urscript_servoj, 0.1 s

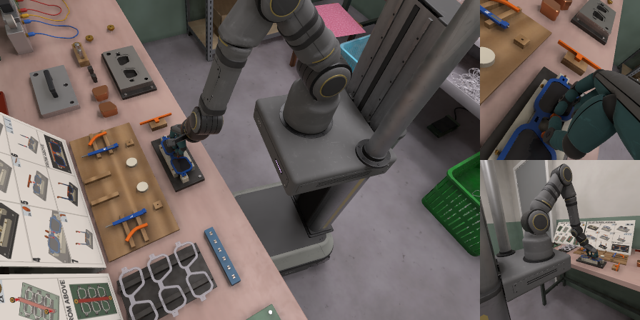R joints 0 31 4 132 90 -30 -5, 419 -52 837, 23 16 -96, 16 -98 -13, 0, tips 15 30 91, 17 46 91, 6 37 53. Torso joints 587. Base. Camera 461 498 1580, -23 -52 -82, -95 29 9
servoj([0.0000, 0.5416, 0.0670, 2.3050, 1.5640, -0.5262, -0.0862])
rq_move(255)
set_thumb([0.015, 0.030, 0.091])
set_index([0.017, 0.046, 0.091])
set_middle([0.006, 0.037, 0.053])
set_torso([0.587])
set_base([0.000, 0.000, 0.0000])

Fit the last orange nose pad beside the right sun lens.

servoj([-0.0004, 0.5400, 0.0665, 2.3072, 1.5629, -0.5272, -0.0854])
rq_move(242)
set_thumb([0.015, 0.027, 0.091])
set_index([0.017, 0.051, 0.091])
set_middle([0.006, 0.037, 0.054])
set_base([0.000, 0.000, -0.0001])
